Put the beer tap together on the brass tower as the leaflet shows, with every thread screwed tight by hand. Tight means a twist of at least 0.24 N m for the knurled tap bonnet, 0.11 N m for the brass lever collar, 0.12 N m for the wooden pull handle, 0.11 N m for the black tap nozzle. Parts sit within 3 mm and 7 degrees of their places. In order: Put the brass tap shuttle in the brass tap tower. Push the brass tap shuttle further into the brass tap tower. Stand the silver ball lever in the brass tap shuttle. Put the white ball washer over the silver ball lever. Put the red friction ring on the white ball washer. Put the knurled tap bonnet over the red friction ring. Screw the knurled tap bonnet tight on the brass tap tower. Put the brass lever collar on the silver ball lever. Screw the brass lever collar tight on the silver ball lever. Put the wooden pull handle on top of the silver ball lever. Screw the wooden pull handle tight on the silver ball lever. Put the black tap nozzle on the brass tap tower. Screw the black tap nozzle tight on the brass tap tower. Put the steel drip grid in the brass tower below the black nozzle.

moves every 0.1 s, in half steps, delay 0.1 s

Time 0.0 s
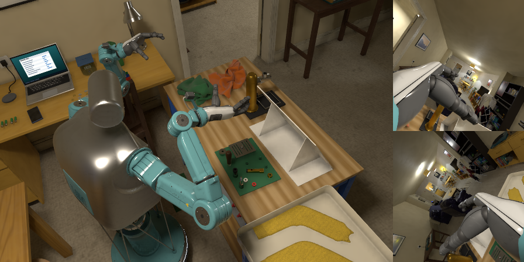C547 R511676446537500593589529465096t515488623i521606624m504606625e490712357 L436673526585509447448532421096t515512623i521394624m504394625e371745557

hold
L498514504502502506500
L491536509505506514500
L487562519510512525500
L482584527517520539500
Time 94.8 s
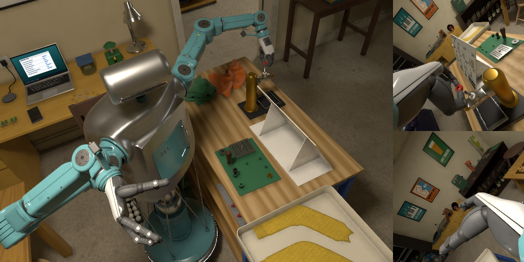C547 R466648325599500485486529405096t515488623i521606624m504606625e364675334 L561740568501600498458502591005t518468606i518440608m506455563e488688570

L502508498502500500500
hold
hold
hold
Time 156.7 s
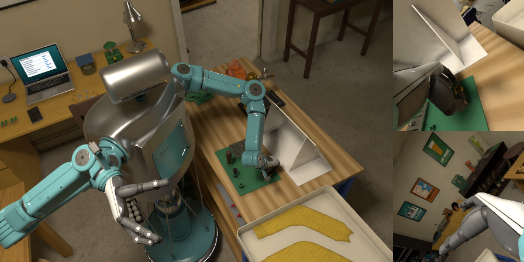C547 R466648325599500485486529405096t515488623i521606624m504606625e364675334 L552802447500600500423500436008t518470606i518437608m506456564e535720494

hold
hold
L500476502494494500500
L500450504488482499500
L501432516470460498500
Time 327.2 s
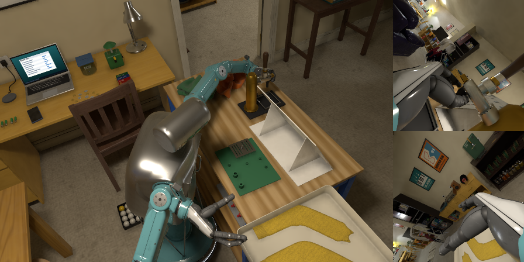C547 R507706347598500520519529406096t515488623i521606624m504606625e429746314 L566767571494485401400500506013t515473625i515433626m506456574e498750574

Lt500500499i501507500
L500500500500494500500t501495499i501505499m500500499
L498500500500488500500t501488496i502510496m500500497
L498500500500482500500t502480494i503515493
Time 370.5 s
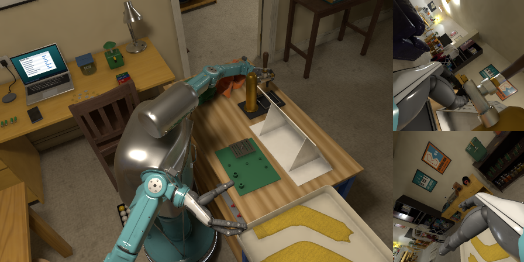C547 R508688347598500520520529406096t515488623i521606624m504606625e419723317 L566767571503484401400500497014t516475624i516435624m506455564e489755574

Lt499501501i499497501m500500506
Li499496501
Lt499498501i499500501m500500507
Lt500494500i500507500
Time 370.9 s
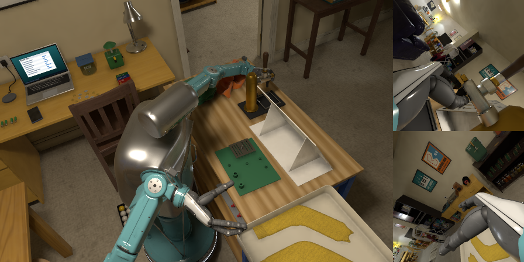C547 R507688347598500520519529406096t515488623i521606624m504606625e419723317 L565767571503484401400500497017t515476625i515432625m506456569e489755573

Lt500494500
L500500500500498500500t500494500
L500500500500494500500t500499500i500501500e487482513
L498500502500482498500t501493498i501505499m500500499
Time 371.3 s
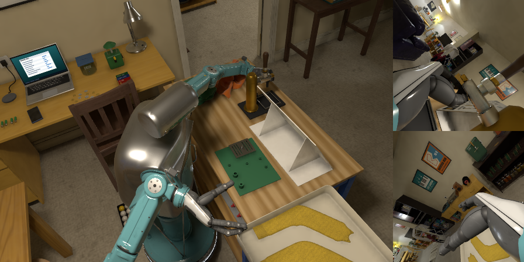C547 R507688347598500520520529406096t515488623i521606624m504606625e419723317 L565767572504484401400500496009t515471625i515438625m506456574e489755574

L496500500500470500500t501485495i502512496m500500497
L492498497500458500500t502478492i503518493
L492498497500448500500m500500497
L490498495500440500500t502479493i503518493m500500497
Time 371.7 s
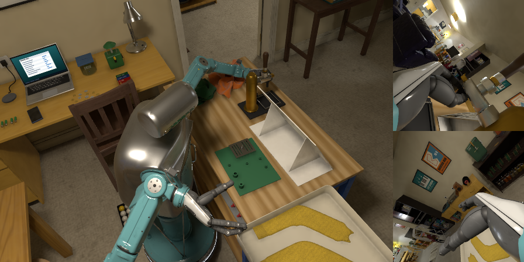C547 R507688347598500520520529406096t515488623i521606624m504606625e419723317 L565767572527484405404501472006t515469624i516441625m506456571e477743580

L490498495500432500500m500500497
L490498493500426500500m500500497
L491500491500434502500m500500497
L495500492500450502500
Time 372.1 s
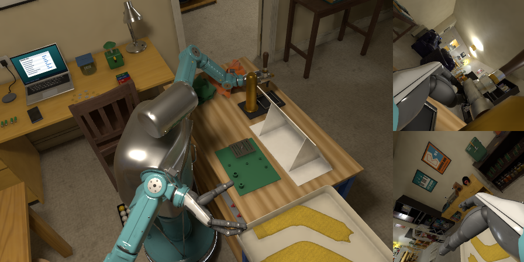C547 R507688347598499520519529406096t515488623i521606624m504606625e419723317 L564767571570484430429500430006t515470624i516441625m507456568e467727582

L498500496500470500500t503479493m500500497
L500500498
Lm500500497
hold
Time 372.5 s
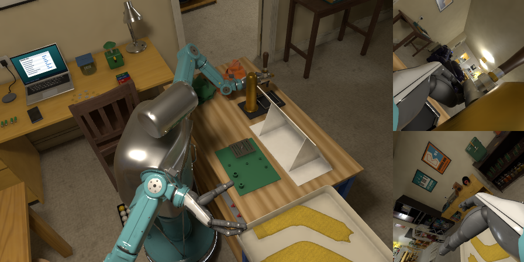C547 R507688347598500520519529406096t515488623i521606624m504606625e419723317 L564767571581485444443500418006t515469624i516441625m507456565e465725582

hold
Lt501486496i502512496m500499499
L502500500t500497499i500503499m500500501
L502500500500506500500t500501500i500499500
L504500502500514500500t500501500i500499500
L508498505500538498500t500502500i500498500
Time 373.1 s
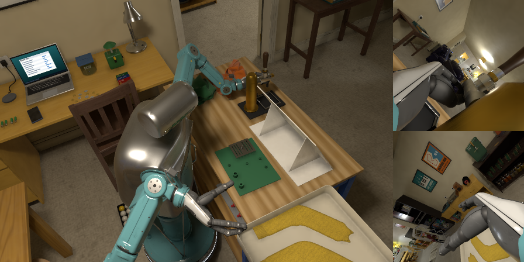C547 R507688347598500520520529406096t515488623i521606624m504606625e419723317 L564767571580485442442500419008t515470624i516440625m507456564e465725582

L512498507500564498500t500502500i500498500
L511500509500574500500t501505500i500493500m500500502
L510502507500566502500t501505500
L510502505500560502500t501504500m500501507
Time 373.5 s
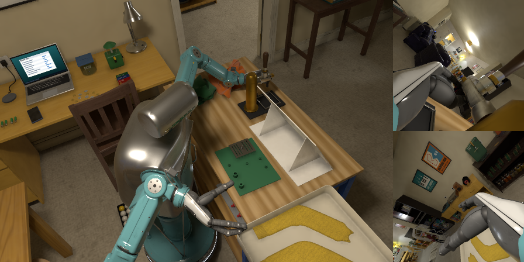C547 R507688347598500520520529406096t515488623i521606624m504606625e419723317 L565766571552484416415501447013t515474624i516437625m507456565e469731582

L510500503500558500500m500501507
L508502505502548502500t500501500i499499500m499500506
L506504504502538502500
L504502500500526502500t500499500m500500502
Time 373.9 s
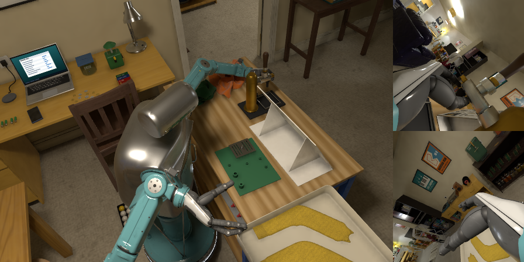C547 R507688347598500520520529406096t515488623i521606624m504606625e419723317 L565766572514484402401501486018t515478624i515431625m507457572e481748579

L504502498500512502500t500498500m500500502
L500500500
hold
hold
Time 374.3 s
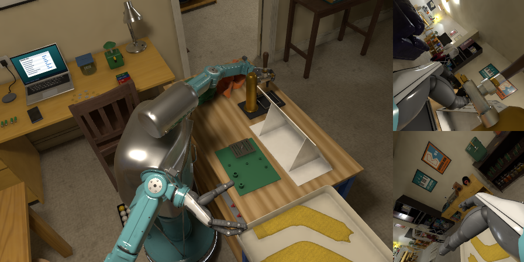C547 R507688347598500520520529406096t515488623i521606624m504606625e419723317 L566767571502484401400500498017t515476624i515431625m506457574e490755573

L502502500t500497500i500502500
L502504498t500491500i501508500
L502502498500498500500t500498500i500501500
L500502500500494500500t500492498i501508498m500500498
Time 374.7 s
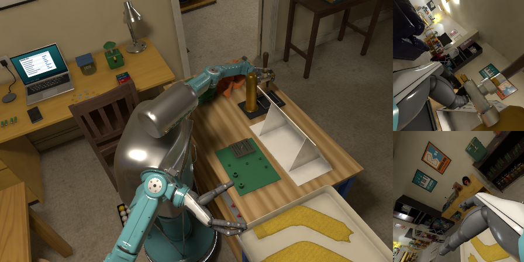C547 R507688347598500520520529406096t515488623i521606624m504606625e419723317 L566767571503485401400500497013t515473624i515433625m506457574e490755573

L498500502500482500500t501486496i502512496m500500497
L494500500500472500500t502480493i503517494m500500497
L492498499500460500500m500500497
L492498497500448500500t502481494i502514495m500500497
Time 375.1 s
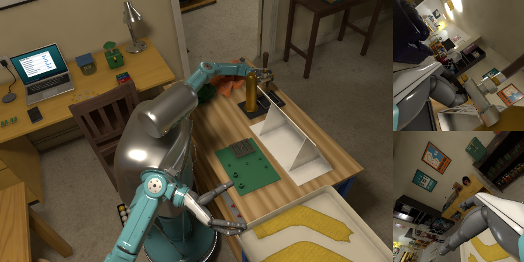C547 R507688347598500520520529406096t515488623i521606624m504606625e419723317 L565767571514484402401500486006t515470624i517441623m506457572e481749578

L492498497500440500500m500500497
L490498495500432500500m500500497e455418507
L490498493500426500500m500500497
L491498491500432500500
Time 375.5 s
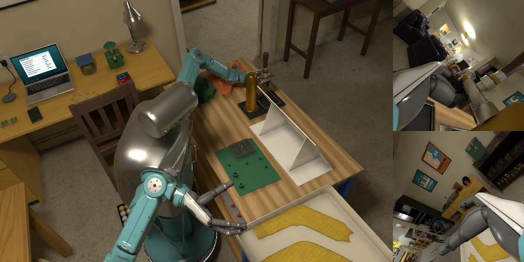C547 R507688347598500520519529406096t515488623i521606624m504606625e419723317 L565767571553484417415500447006t515470624i516441623m506457568e470730582

L495500492502448500500m500500497
L498500496502468500500
L500500498500486500500
Lt501483494m500499498
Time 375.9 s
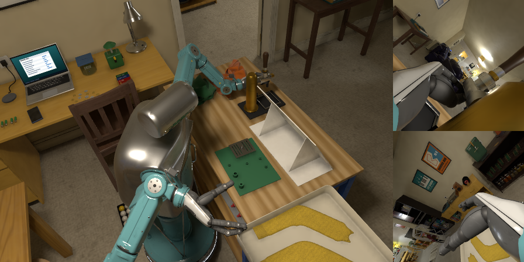C547 R507688347598500520519529406096t515488623i521606624m504606625e419723317 L564767571581485443442500418005t516469624i516440624m506457565e466725582

hold
hold
Lt501488496i501511496
L502500500500502500500t500497499i500503499
L502500500500506500500t500501500i500499500m500500501
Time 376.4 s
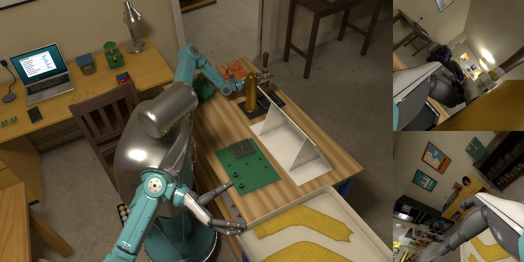C547 R507688347598500520520529406096t515488623i521606624m504606625e419723317 L564767571581485444443500418006t516469623i516440624m506456563e466725582

L504498502500514500500t500501500i500499500
L508498505500538498500t500502500i500498500
L512496507500564498500t500502500i500498500
L511500509500572500500t500502500i500497500
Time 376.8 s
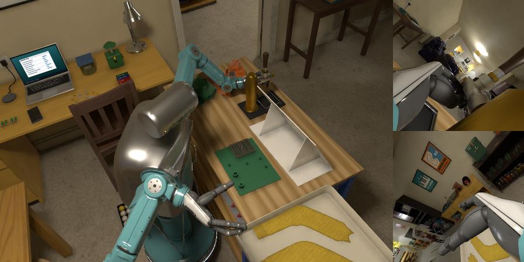C547 R507688347598500520520529406096t515488623i521606624m504606625e419723317 L565767571568484429428501431010t515471624i516438624m506456564e466726582

L510502507500566502500i500499500
L510502505500560502500
L510502505500558500500t501500500
L508504505500550500500
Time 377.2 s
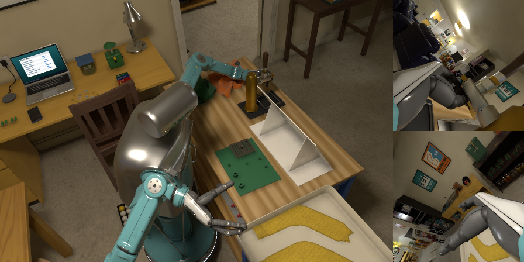C547 R507688347598500520520529406096t515488623i521606624m504606625e419723317 L565766571527484405404501472013t515474624i516436624m506456564e474738582

L506506504502540502500
L504502500502526502500t500501500i500499500m500501501
Li500497501m500501505
L500500500i499496501m500501507
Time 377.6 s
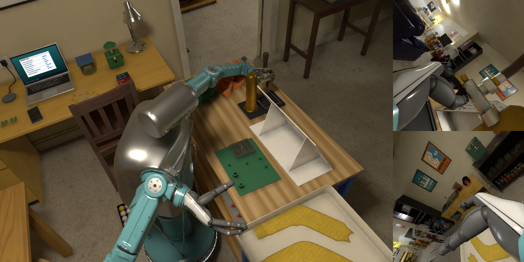C547 R507688347598500520520529406096t515488623i521606624m504606625e419723317 L566767571503484401400500497013t516474624i516436624m506456564e489755574

Lt499501500m500500506
Li499498501m500500505
Lt499498500i499502500m500500504
Lt499492500i500508500
